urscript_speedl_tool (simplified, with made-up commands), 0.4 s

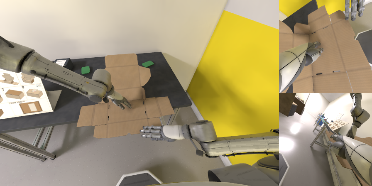R 107 615 208, -33 94 5, -93 -34 15, 40, tips 30 104 101, 29 155 104, 5 166 110, -19 154 109. L -158 556 360, -40 90 -20, -79 -45 -42, 40, tips 30 -105 101, 29 -155 104, 4 -165 110, -19 -156 106. Base. Camera 1449, 0 74 67, 100 0 0

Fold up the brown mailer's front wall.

right: speedl(in_tool([0.009, 0.003, 0.003, 0.00, -0.01, 0.01]), a=5)
right: rq_move(157)
right: set_thumb([0.000, 0.000, 0.000])
right: set_index([0.000, 0.000, 0.000])
right: set_middle([0.000, 0.000, 0.000])
right: set_ring([0.000, 0.000, 0.000])
left: speedl(in_tool([0.000, 0.000, 0.000, 0.00, 0.00, 0.00]), a=5)
left: rq_move(195)
left: set_thumb([0.000, 0.000, 0.000])
left: set_index([0.000, 0.000, 0.000])
left: set_middle([0.000, 0.000, 0.000])
left: set_ring([0.000, 0.000, 0.000])
set_base([0.000, 0.000, 0.000])
